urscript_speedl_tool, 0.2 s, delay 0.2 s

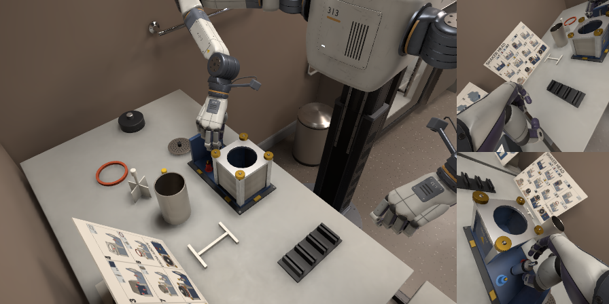R -57 683 717, -3 100 0, -34 -1 -94, 36, tips 15 21 124, 24 72 125, 6 73 126, -10 40 66, -21 39 59. L 315 580 359, 0 100 0, 97 0 25, 20, tips 17 -23 106, 17 -72 108, 6 -44 74, -10 -40 66, -22 -39 59. Base. Camera 1678, -2 71 70, 100 3 0

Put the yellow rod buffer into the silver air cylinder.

speedl(in_tool([0.000, 0.000, -0.073, 0.00, 0.00, 0.00]), a=5) # right
rq_move(158) # right
set_thumb([0.000, 0.000, 0.000]) # right
set_index([0.000, 0.000, 0.000]) # right
set_middle([0.000, 0.000, 0.000]) # right
set_ring([0.000, 0.000, 0.000]) # right
set_little([0.000, 0.000, 0.000]) # right
speedl(in_tool([0.000, 0.000, 0.000, 0.00, 0.00, 0.00]), a=5) # left
rq_move(202) # left
set_thumb([0.000, 0.000, 0.000]) # left
set_index([0.000, 0.000, 0.000]) # left
set_middle([0.000, 0.000, 0.000]) # left
set_ring([0.000, 0.000, 0.000]) # left
set_little([0.000, 0.000, 0.000]) # left
set_base([0.000, 0.000, 0.00])
